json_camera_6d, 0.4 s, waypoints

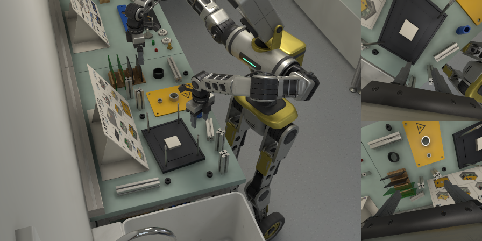R -183 -289 1985, 1 70 72, 24 69 -68, 110. L 75 1 1828, -1 70 72, 72 -49 49, 53. Base. Camera 1475, 0 -70 -72
{"right": {"position": [-0.183, -0.289, 1.985], "rotation": [0.970, -0.179, 0.164, 0.242, 0.694, -0.679], "gripper": 0.110}, "left": {"position": [0.075, 0.001, 1.828], "rotation": [-0.691, -0.522, 0.501, 0.723, -0.491, 0.486], "gripper": 0.053}, "base": [0.000, 0.000, 0.000]}

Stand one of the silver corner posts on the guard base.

{"right": {"position": [-0.183, -0.289, 1.985], "rotation": [0.970, -0.178, 0.164, 0.242, 0.694, -0.678], "gripper": 0.110}, "left": {"position": [0.153, 0.005, 1.821], "rotation": [-0.816, -0.412, 0.406, 0.579, -0.587, 0.567], "gripper": 0.046}, "base": [0.000, 0.000, 0.000]}
